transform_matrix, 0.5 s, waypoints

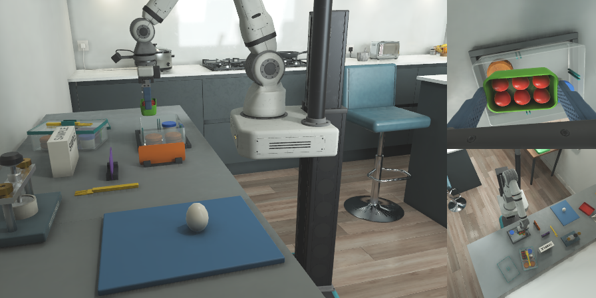R 450 30 144, 1 -8 -100, 11 -99 8, 89. Base. Camera 291 1267 383, -7 -95 -32, -100 7 -2
matrix: 0.994 0.109 0.007 0.450 0.109 -0.990 -0.084 0.030 -0.002 0.084 -0.996 0.144; gripper: 0.089
base: 0.000 0.000 0.000

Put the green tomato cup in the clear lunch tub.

matrix: 0.984 0.179 0.013 0.455 0.179 -0.979 -0.099 -0.026 -0.005 0.100 -0.995 0.125; gripper: 0.088
